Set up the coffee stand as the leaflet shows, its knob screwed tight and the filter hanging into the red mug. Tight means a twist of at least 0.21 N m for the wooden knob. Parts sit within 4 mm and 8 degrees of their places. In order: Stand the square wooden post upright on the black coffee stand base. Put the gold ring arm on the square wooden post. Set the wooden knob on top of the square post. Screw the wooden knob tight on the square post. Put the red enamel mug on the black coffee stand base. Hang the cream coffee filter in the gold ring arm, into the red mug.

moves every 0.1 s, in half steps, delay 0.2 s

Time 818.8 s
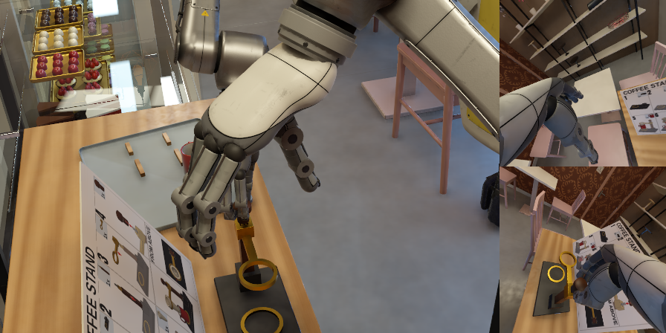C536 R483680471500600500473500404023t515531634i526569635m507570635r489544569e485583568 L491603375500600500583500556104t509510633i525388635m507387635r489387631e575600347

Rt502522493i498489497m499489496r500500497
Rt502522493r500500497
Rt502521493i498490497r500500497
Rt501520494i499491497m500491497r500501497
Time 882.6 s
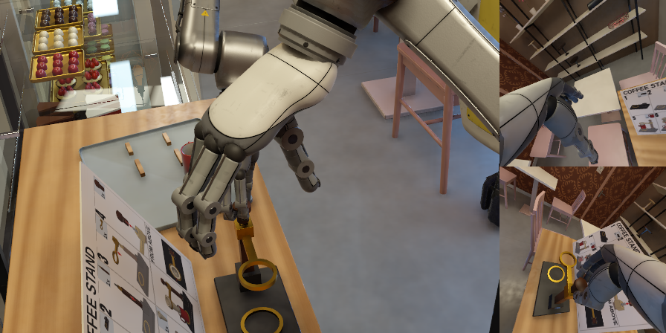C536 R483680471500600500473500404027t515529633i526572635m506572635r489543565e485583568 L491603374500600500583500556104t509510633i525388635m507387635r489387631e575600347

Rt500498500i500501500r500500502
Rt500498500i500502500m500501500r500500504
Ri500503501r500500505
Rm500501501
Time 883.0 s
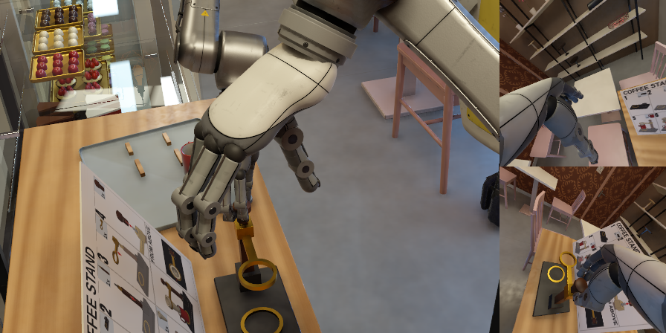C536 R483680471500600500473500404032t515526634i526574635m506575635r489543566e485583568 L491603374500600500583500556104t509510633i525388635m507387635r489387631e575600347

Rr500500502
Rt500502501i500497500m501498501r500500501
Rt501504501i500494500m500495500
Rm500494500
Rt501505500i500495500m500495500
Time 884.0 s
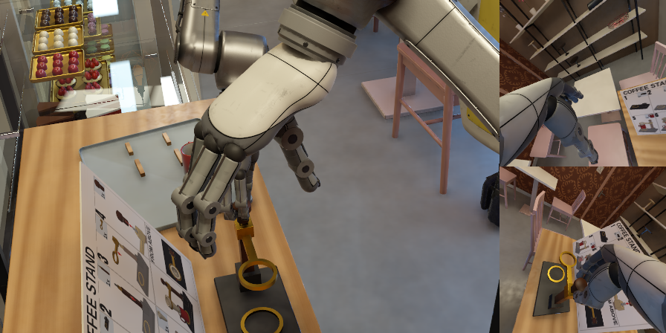C536 R483680471500600500473500404023t515531634i526569635m507570635r489543570e485583568 L491603375500600500583500556104t509510633i525388635m507387635r489387631e575600347

Rt501514496r500500497
Rt501513497m500493498r500500497
Rt501513496r500500497
Rt501514496r500501497
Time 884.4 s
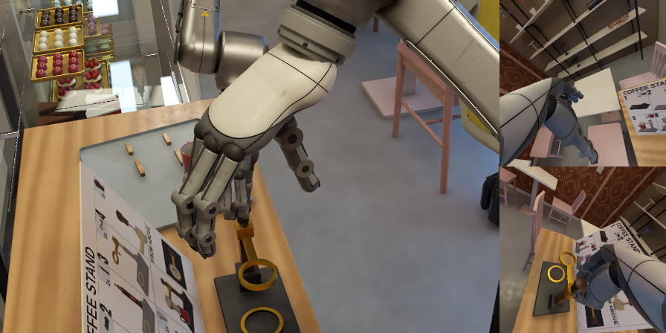C536 R483680471500600500473500404022t515531634i526569635m507570635r489543566e485583568 L491603374500600500583500556104t509510633i525388635m507387635r489387631e575600347

Rt500507499i500497500m500497499r500500499
Rt500501500i500500501m500500499r500500502
Rt500499500i500501500m500501500
hold
Rt500499500i500501499m500501500
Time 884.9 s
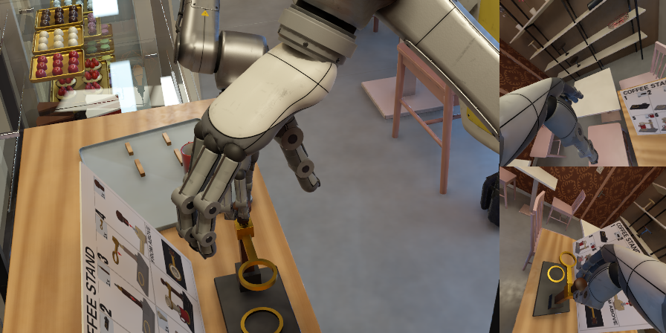C536 R483680471500600500473500404025t515529634i526570635m507571635r489544565e485583568 L491603374500600500583500556104t509510633i525388635m507387635r489387631e575600347

Ri500502500m500501500
Rt499496500i500504500m500505500
Rm500504500
Ri500503500r500500501
Rt500499500i500502500r500500503
Ri500502500m500501500r500500504
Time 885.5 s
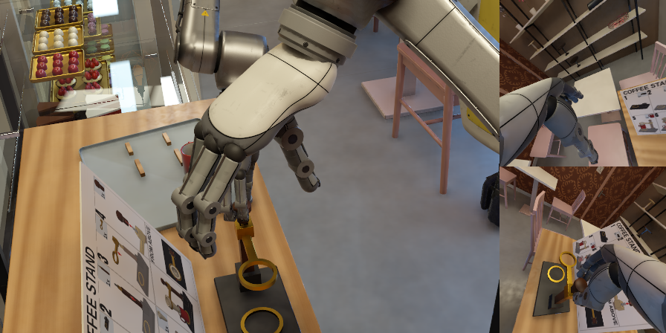C536 R483680471500600500473500404033t514525634i526574635m507575635r489544566e485583568 L491603374500600500583500556104t509510633i525388635m507387635r489387631e575600347

Rr500500504
hold
hold
Rt501504500i500498500m500497500r500500501
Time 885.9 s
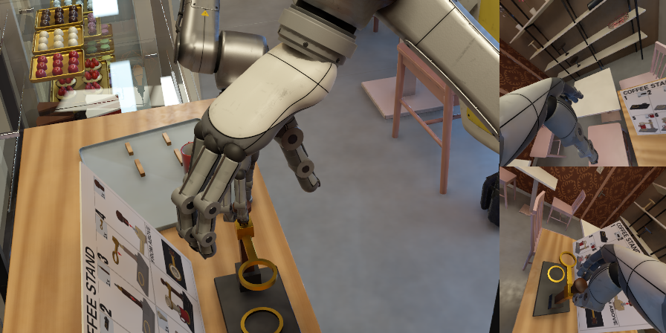C536 R483680471500600500473500404036t514525634i526576635m507576635r489544570e485583568 L491603374500600500583500556104t509510633i525388635m507387635r489387631e575600347

Rt501505500i500496500m500495500
Rt501505500
Rt501504500i500496500m500495500
Rt500499500i500496500
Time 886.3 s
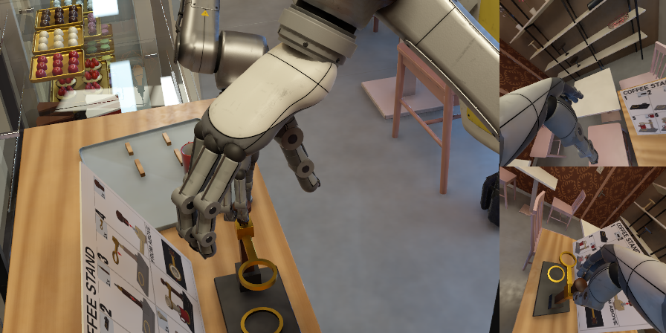C536 R483680471500600500473500404029t515528634i526573635m507573635r489544571e485583568 L491603374500600500583500556104t509510633i525388635m507387635r489387631e575600347

Rt500504499i499499500m500498499
Rt501513497i499497499m499495498r500500497
Rt502521494i499494498m499492497
Rt501517495i499494498m499493497r500500497
Rt501516495i499493498m500492497r500500497
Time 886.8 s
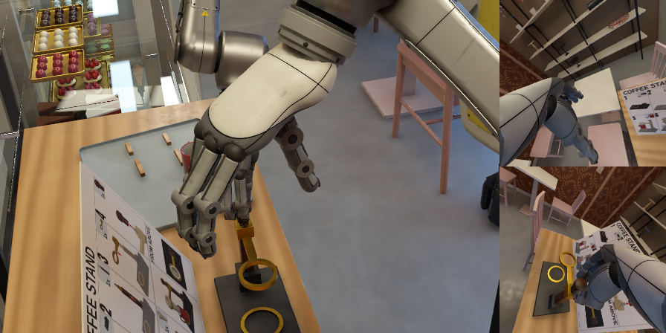C536 R483680471500600500473500404023t515531634i525570635m507570635r489544570e485583568 L491603374500600500583500556104t509510633i525388635m507387635r489387631e575600347

Rt501515496r500500497
Rt501515496r500500497
Rt501515496r500501497
Rt500508498i500497499m500496499r500500499
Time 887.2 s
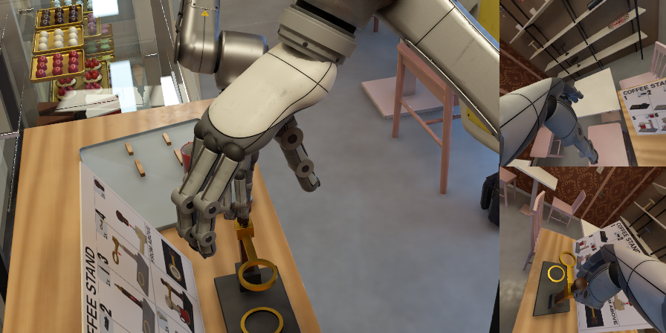C536 R483680471500600500473500404022t515532634i525570635m507570635r489544566e485583568 L491603375500600500583500556104t509510633i525388635m507387635r489387631e575600347

Rt500501500i500501500m499500500r500500502
Rt500499500m500501500
Ri500501500
Ri500501500m500501500
Rt500500499i500502500m500502500
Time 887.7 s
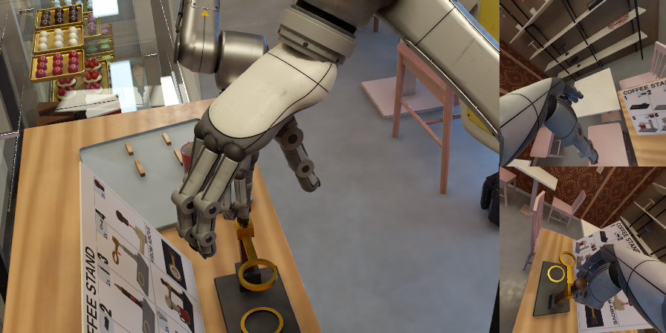C536 R483680471500600500473500404026t515529634i526571635m506572635r489544566e485583568 L491603374500600500583500556104t509510633i525388635m507387635r489387631e575600347

Rt500497500i500504500m500504500
Rt499496500i500502500
Ri500501500
Ri500501500m500501500r500500502
Ri500502500m500501500r500499503
Rr500500504
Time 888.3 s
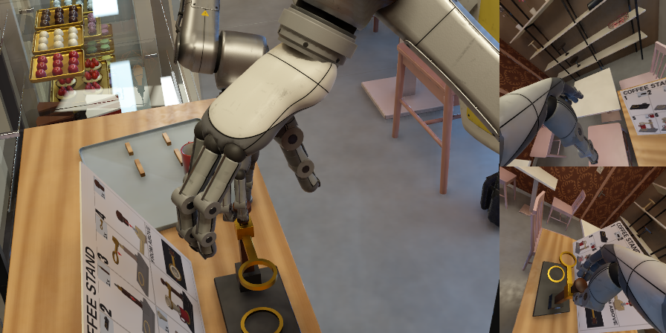C536 R483680471500600500473500404033t514525634i526574635m506575635r489544567e485583568 L491603374500600500583500556104t509510633i525388635m507387635r489387631e575600347

Rr500500503
hold
Rt501503500i500498500m500497500
Rt501505500i500497500m500496500
Rm500496500
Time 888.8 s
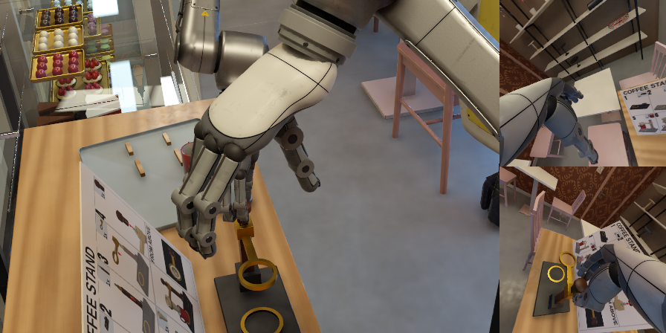C536 R483680471500600500473500404035t514525634i526576635m506576635r489544571e485583568 L491603374500600500583500556104t509510633i525388635m507387635r489387631e575600347

Rt501504500i500497500m500496500
Rt500499500i500497500m500496500
Ri500497501
Ri500497501m500501500
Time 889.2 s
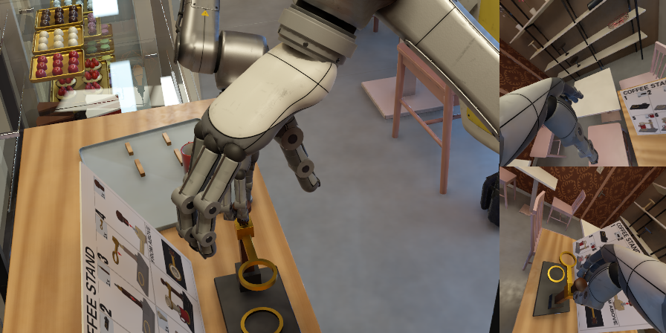C536 R483680471500600500473500404026t515529634i526572635m506571635r489544571e485583568 L491603375500600500583500556104t509510633i525388635m507387635r489387631e575600347

Rt501507499i499500500m500498499
Rt501512497i499498498m500495498r500500497
Rt501512497
Rt501512497i500496499m500494498r500500497
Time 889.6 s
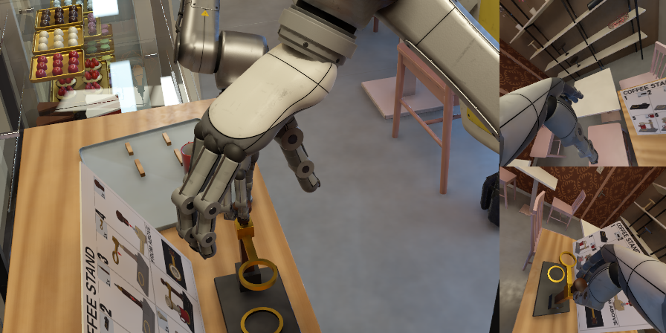C536 R483680471500600500473500404024t515530634i525570635m506570635r489544571e485583568 L491603374500600500583500556104t509510633i525388635m507387635r489387631e575600347

Rt500505499i500498500m500497499r499500500
Rt500499500i500500501m499500500r500500502
Rt500499500i500501500m500501500
Rt500499500i500501500m500501500
Rt500499500i500502500m500502500
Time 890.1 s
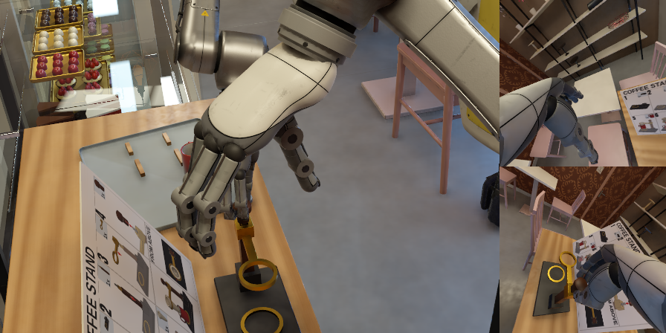C536 R483680471500600500473500404025t515529634i525571635m506570635r489544569e485583568 L491603374500600500583500556104t509510633i525388635m507387635r489387631e575600347

Rt500499500m500502500
Rt499496500i500504500m500503500
Rt500497500
Rm500503500
Ri500501500r500500501
Ri500501500m501502500
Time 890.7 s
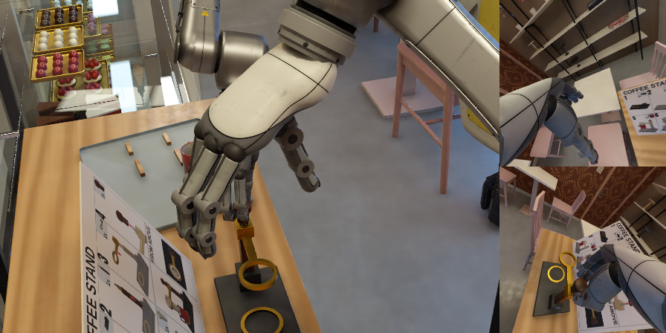C536 R483680471500600500473500404033t514526634i525575635m506574635r489544570e485583568 L491603374500600500583500556104t509510633i525388635m507387635r489387631e575600347

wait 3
Rt500503500i500498500m500497500
Rt501504500i500496500m500495500
hold
Rt500503500i500496500m500495500
Rt500503500i500496500
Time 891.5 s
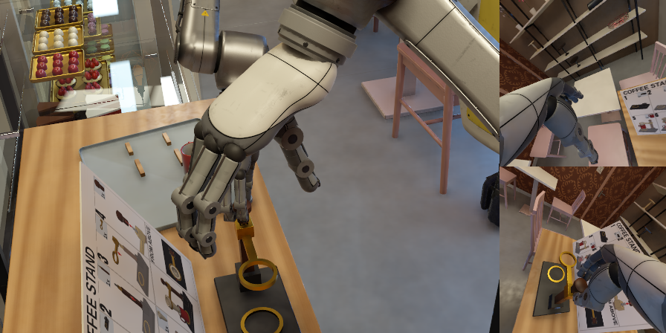C536 R483680471500600500473500404029t515528634i525573635m507573635r489544571e485583568 L491603374500600500583500556104t509510633i525388635m507387635r489387631e575600347

Ri500499500
Rt501510498i500497499m499496498r500500497
Rt501516496i499495498m499493497
Rt501516495r500500497
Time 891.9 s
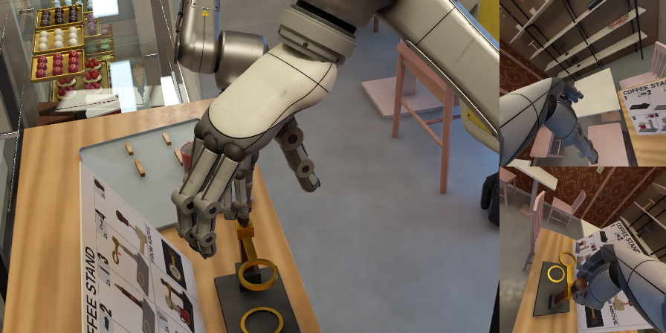C536 R483680471500600500473500404025t515530634i525570635m507570635r489544570e485583568 L491603374500600500583500556104t509510633i525388635m507387635r489387631e575600347

Rt501517495i499493498m500491497r500500497
Rt501515496r500500497
Rt501515496r500500497
Rt501515496m500492497r500501497
Rt500508498i500497499m500496498r500500499
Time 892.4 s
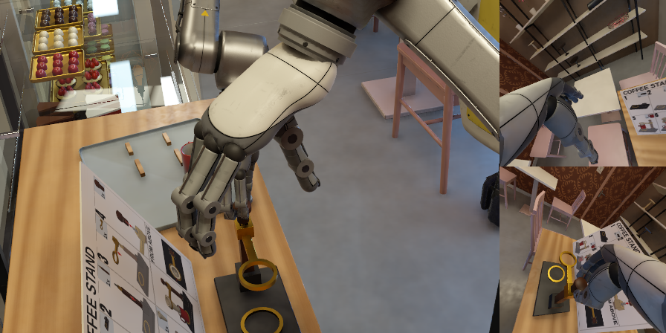C536 R483680471500600500473500404022t515531634i525569635m507570635r489544566e485583568 L491603375500600500583500556104t509510633i525388635m507387635r489387631e575600347

Rt500501500i500501500m499500500r500500502
Rt500499500m500501500
Ri500501500m500501500
Ri500501500
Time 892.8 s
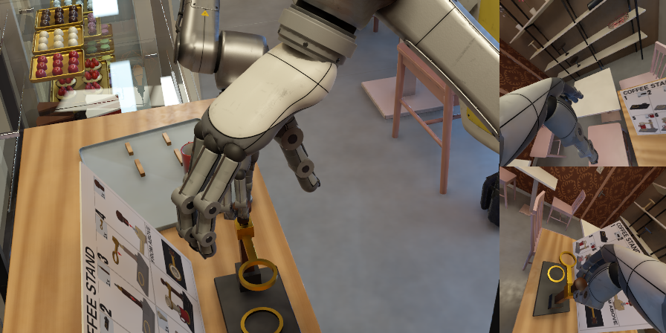C536 R483680471500600500473500404025t515529634i525571635m506571635r489544566e485583568 L491603375500600500583500556104t509510633i525388635m507387635r489387631e575600347

Rt500499500i500502500m500501500
Rt500497500i500504500m500504500
Rt499496499i500502500
Rt500497500
Ri500501500m500502500r500499502
Ri500502500r500499504
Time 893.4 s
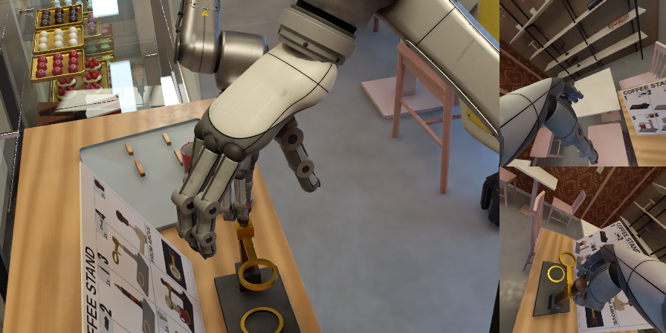C536 R483680471500600500473500404032t515526634i526574635m507575635r489544566e485583568 L491603374500600500583500556104t509510633i525388635m507387635r489387631e575600347

Ri500502501
Ri500502501m500501500r500500503
hold
Rt501503500i500497500m500497500
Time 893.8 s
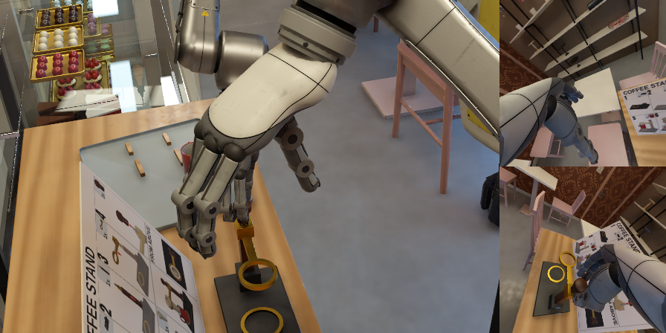C536 R483680471500600500473500404035t514525634i526576636m507576635r489543571e485583568 L491603374500600500583500556104t509510633i525388635m507387635r489387631e575600347

Rt501505500i500494500m500495500
hold
Rt501504500i500495500m500495500
Rt500499500i500499500m501500500
Rt500506499i499497499m500498499r500500499
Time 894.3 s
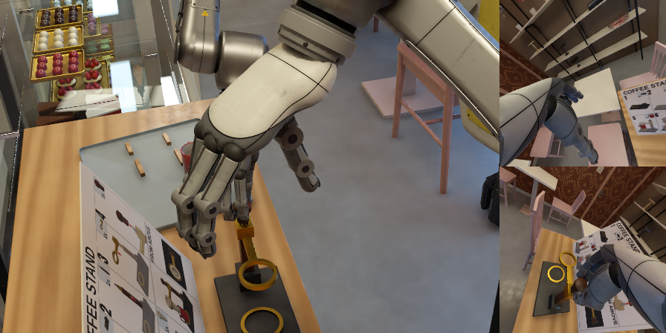C536 R483680471500600500473500404026t515529634i526571636m507572635r489543571e485583568 L491603375500600500583500556104t509510633i525388635m507387635r489387631e575600347

Rt501516495i499493497m500494497r500500497
Rt502524493i498489497m499490496
Rt502522493i499490497r500500497
Rt502522493i499488496m499490496r500500497
Rt501521493i499488496r500500497
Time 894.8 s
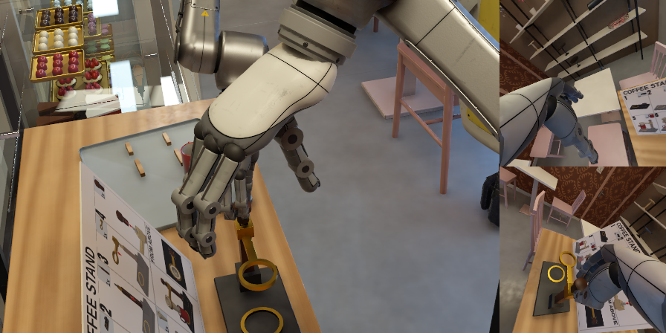C536 R483680471500600500473500404022t516532634i525569635m506570634r489543568e485583568 L491603375500600500583500556104t509510633i525388635m507387635r489387631e575600347

Rt501521494i498489497m500490497r500500497
Rt501520494m500491497r500501497
Rt500510498i499495499m500496499r500500499
Rt500500499i501500500m500500499r500500502
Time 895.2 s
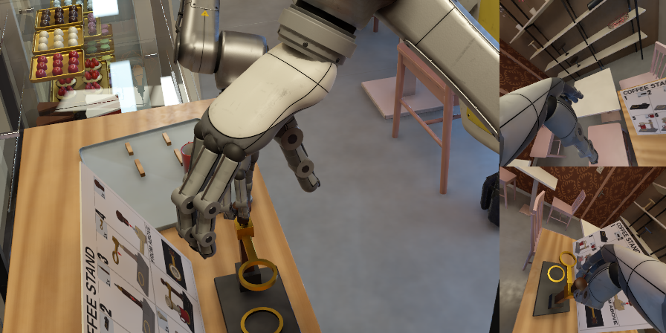C536 R483680471500600500473500404021t515531634i526569635m506569635r489543564e485583568 L491603375500600500583500556104t509510633i525388635m507387635r489387631e575600347

Rt500500499m500501500
Rt500500499i500501500
Rt500501500m500501500
Rt500499500i500502499m500502499
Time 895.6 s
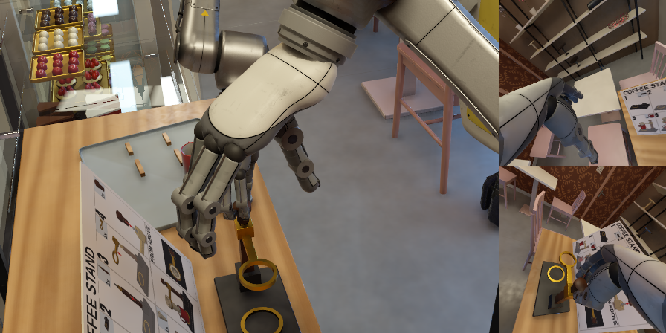C536 R483680471500600500473500404026t515529634i526570635m506571635r489543566e485583568 L491603374500600500583500556104t509510633i525388635m507387635r489387631e575600347

Rt499497500i500504499m500505499
Rt499496500i500504500m500504500
Rt500498500i500504500
Rt500499500m500501501r500500503
Ri500502501m500501501r500500504
Rt500499501r500500504
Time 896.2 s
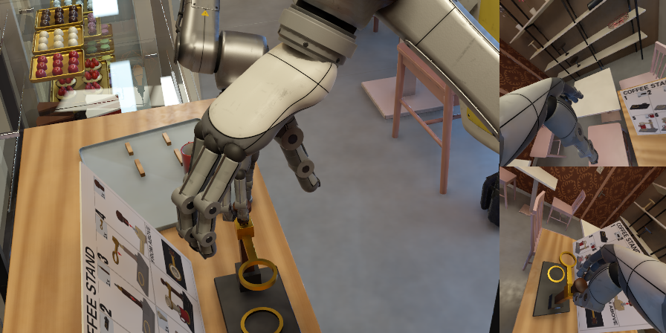C536 R483680471500600500473500404033t515526634i526574635m506575634r489543566e485583568 L491603374500600500583500556104t509510633i525388635m507387635r489387631e575600347

hold
Rm501501500
Rt501503500i499495500m501497500r500500501
Rt501506500i499493500m501496500
Rt501506500m500495500
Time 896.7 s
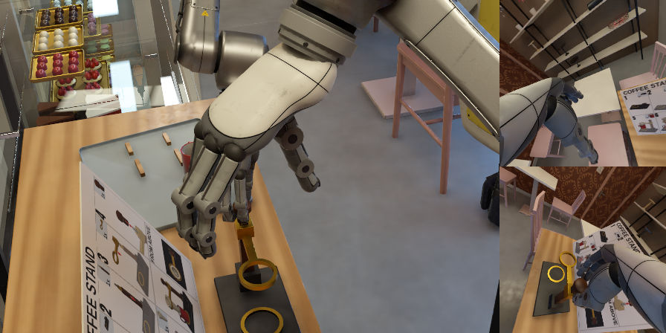C536 R483680471500600500473500404035t514525634i526576636m507576635r489543571e485583568 L491603375500600500583500556104t509510633i525388635m507387635r489387631e575600347

Rt501505500m500495500
Rt500504499i500497499m500499500
Rt501512496i499493497m500496498r500500497
Rt501518494i499490497m499494497
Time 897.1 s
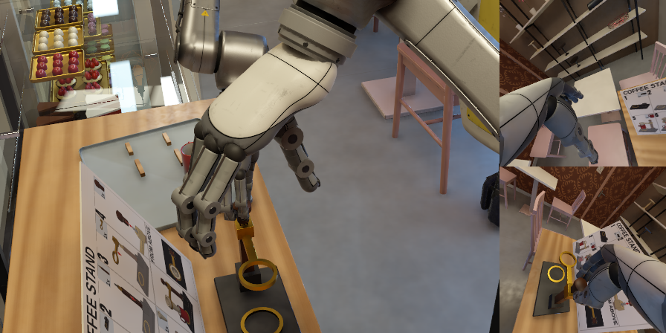C536 R483680471500600500473500404025t515530634i526570636m507571635r489543571e485583568 L491603375500600500583500556104t509510633i525388635m507387635r489387631e575600347

Rt501516495i499492497r500500497
Rt501517495i499491498m499494498r500500497
Rt501518495i498490497m500493498r500500497
Rt501519494i498489497m500492497r500500497
Rt501519495r500501497
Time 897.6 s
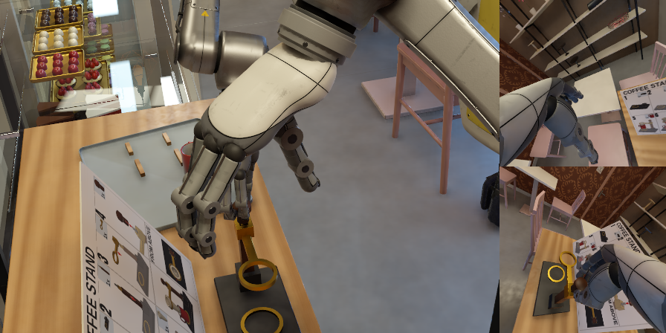C536 R483680471500600500473500404022t515531634i526569635m506570634r489543567e485583568 L491603375500600500583500556104t509510633i525388635m507387635r489387631e575600347

Rt501518495m500493498r500501497
Rt500509498i499495499m500497499r500500499
Rt500500499i500501500m500501500r500499502
Rt500499500
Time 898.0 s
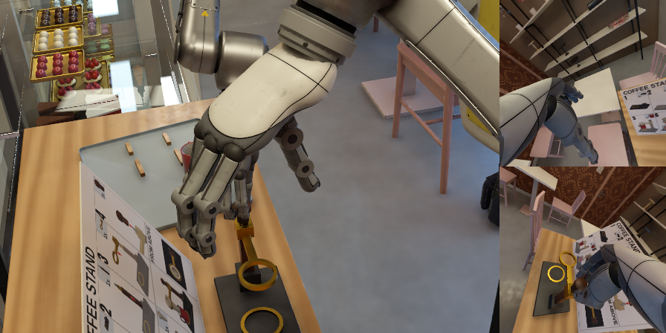C536 R483680471500600500473500404022t515531634i525569635m506570635r489544563e485583568 L491603375500600500583500556104t509510633i525388635m507387635r489387631e575600347

Ri500501500m500501500
Rt500500499i500501500m500501500
Rt500500499m500501500
Rt499496500i500505500m500505500
Rt499495500i500506500r500500503
Rt499496501r500500504
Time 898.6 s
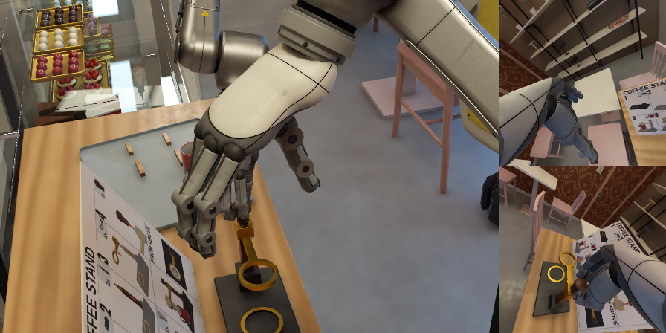C536 R483680471500600500473500404028t515528633i526572635m506573635r489543565e485583568 L491603374500600500583500556104t509510633i525388635m507387635r489387631e575600347

Rr500500504
Rt500500501m500501501r500500503
Rt500501500
hold
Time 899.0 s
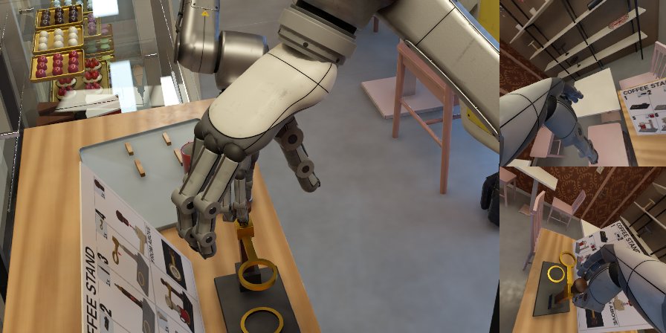C536 R483680471500600500473500404036t514524634i526577636m506577635r489543571e485583568 L491603374500600500583500556104t509510633i525388635m507387635r489387631e575600347

Rr500500501
Rt501504500i500496500m500496500
Rt501505500i500495500m500494500
Ri500495500
Rt501504500i500495500m500495500
Rt500502499i500499499m500499499
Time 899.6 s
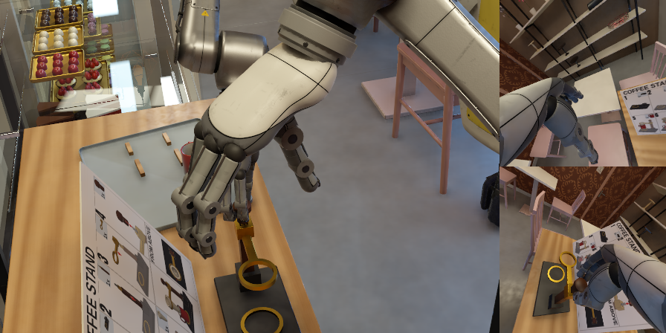C536 R483680471500600500473500404028t515529634i526573636m506573636r489543571e485583568 L491603374500600500583500556104t509510633i525388635m507387635r489387631e575600347

Rt501511497i499496498m500495497r500501498
Rt502519494i499492497m500492496r500500497
Rt502522493i499490497m500490496r500500497
Rt502522493r500500497
Rt502521493i498490497m500490496r500500497
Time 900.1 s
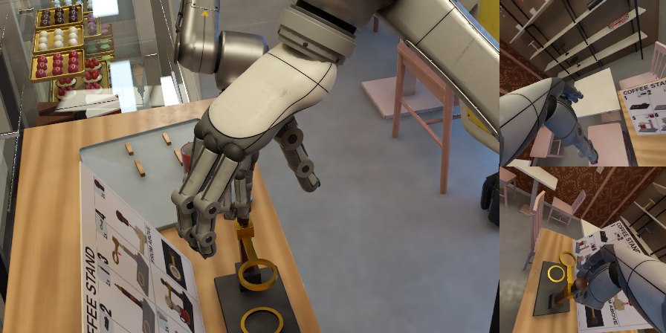C536 R483680471500600500473500404022t515531633i526569634m507570634r489544569e485583568 L491603375500600500583500556104t509510633i525388635m507387635r489387631e575600347

Rt501521493r500500497
Rt501521493r500500497
Rt501521493r500501497
Rt501511497i499495499m500495498r500500499
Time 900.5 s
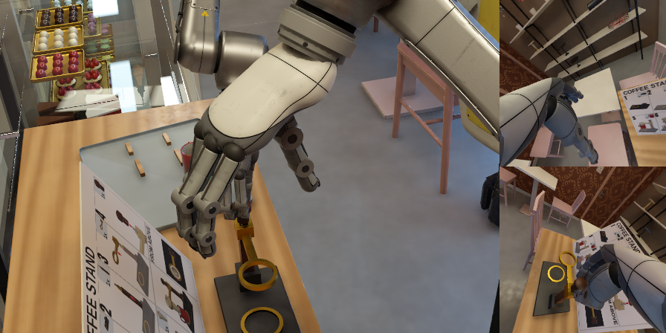C536 R483680471500600500473500404022t516532633i525569634m507570634r489544566e485583568 L491603375500600500583500556104t509510633i525388635m507387635r489387631e575600347

Rt500500499i501500500m500499500r500500502
Rt500499500i500501500m500501500
hold
Rt500501500i499501500m500501500
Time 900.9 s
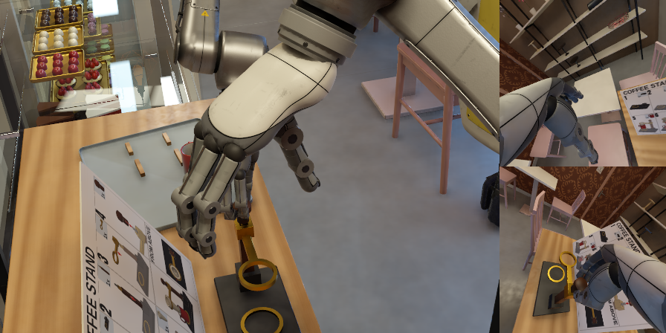C536 R483680471500600500473500404025t515530633i526570635m507570635r489544566e485583568 L491603374500600500583500556104t509510633i525388635m507387635r489387631e575600347

Rt500500499i500502500m500501500
Rt500498500i500504500m500504500
Rt500497500i500503500m500504500
Ri500501500
Ri500501500r500500502
Rt500499500m500501500r500499503
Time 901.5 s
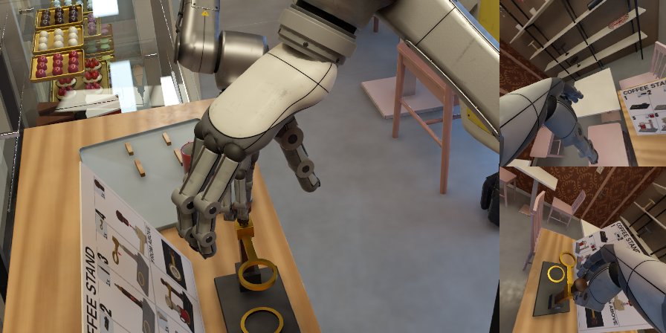C536 R483680471500600500473500404031t515527633i525574635m507575635r489544566e485583568 L491603374500600500583500556104t509510633i525388635m507387635r489387631e575600347

Rt500499501i500502501r500500504
Rt500499501i500502501r500500503
Rr500500502
Rt500503500i500497500m500497501
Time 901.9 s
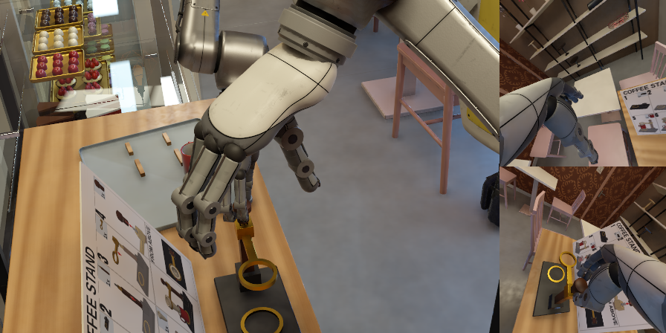C536 R483680471500600500473500404035t514525634i525576635m507576635r489544570e485583568 L491603375500600500583500556104t509510633i525388635m507387635r489387631e575600347

Rt501506500i500495500m500496501r500500501
Ri500495500m500496500
Rt501505500i500495500m500495500
Rt500505499i500498500m500497499r500500499
Rt501513496i499495498m500494498r500500497
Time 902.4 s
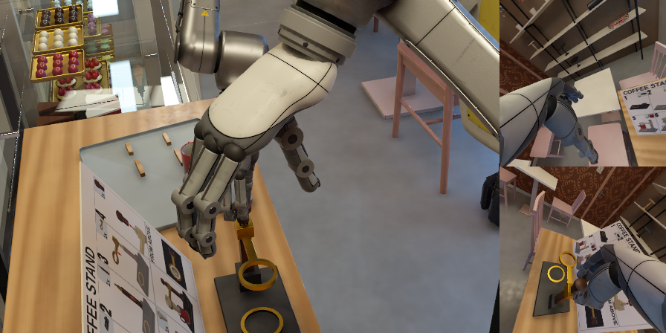C536 R483680471500600500473500404026t515529634i525571636m507572635r489543571e485583568 L491603375500600500583500556104t509510633i525388635m507387635r489387631e575600347

Rt502521493i499491497m499491496
Rt501519494i499493497m499492496r500500497
Rt502519494i499491497m500490496r500500497
Rt501519494r500500497
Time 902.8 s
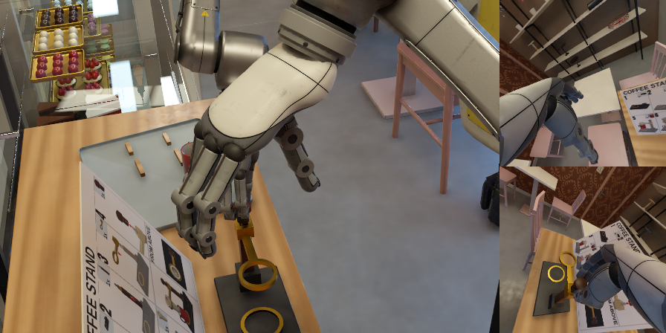C536 R483680471500600500473500404022t516532634i526570635m506570635r489544568e485583568 L491603375500600500583500556104t509510633i525388635m507387635r489387631e575600347

Rt502521494i499490498r500500497
Rt501521493r500501497
Rt501521493r500501497
Rt501511497i499495498m500495498r500500499
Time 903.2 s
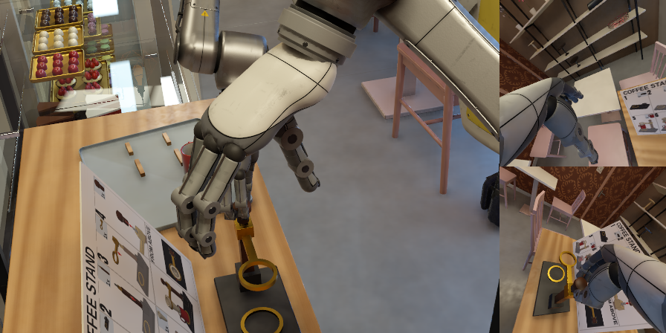C536 R483680471500600500473500404022t516532634i526569635m507570635r489544564e485583568 L491603375500600500583500556104t509510633i525388635m507387635r489387631e575600347

Rt500499500i500500499m500499500r500499502
Ri500501500m500501500
Ri500501500
Rt500500499i500501500m500501500
Ri500502500m500501500
